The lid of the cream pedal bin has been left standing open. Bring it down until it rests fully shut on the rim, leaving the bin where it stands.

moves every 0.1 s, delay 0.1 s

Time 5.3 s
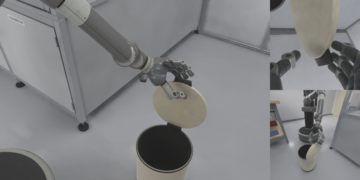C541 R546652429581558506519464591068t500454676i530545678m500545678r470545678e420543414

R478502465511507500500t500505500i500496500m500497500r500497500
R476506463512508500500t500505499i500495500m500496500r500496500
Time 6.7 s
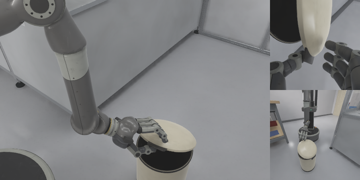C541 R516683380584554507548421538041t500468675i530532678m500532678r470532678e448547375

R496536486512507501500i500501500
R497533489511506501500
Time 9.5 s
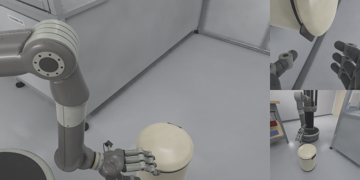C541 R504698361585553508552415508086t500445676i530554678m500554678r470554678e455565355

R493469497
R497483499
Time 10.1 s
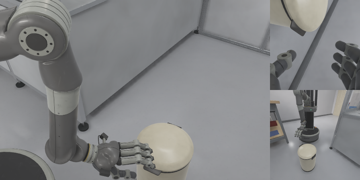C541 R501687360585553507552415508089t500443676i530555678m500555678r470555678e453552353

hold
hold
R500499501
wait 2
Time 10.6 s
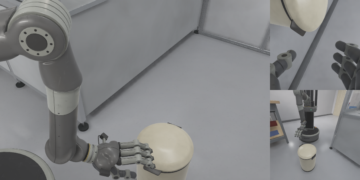C541 R501687360585553507552415508089t500443676i530555678m500555678r470555678e453552353

hold
hold
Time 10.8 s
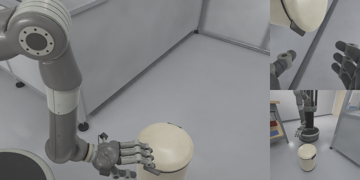C541 R501687360585553507552415508089t500443676i530555678m500555678r470555678e453552353

hold
hold
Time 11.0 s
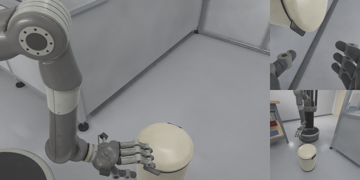C541 R501687360585553507552415508089t500443676i530555678m500555678r470555678e453552353

hold
hold
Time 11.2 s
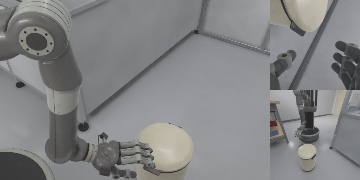C541 R501687360585553507552415508089t500443676i530555678m500555678r470555678e453552353

hold
hold
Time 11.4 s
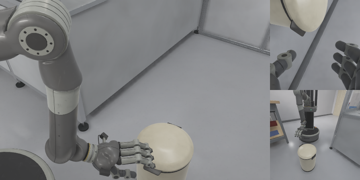C541 R501687360585553507552415508089t500443676i530555678m500555678r470555678e453552353

done
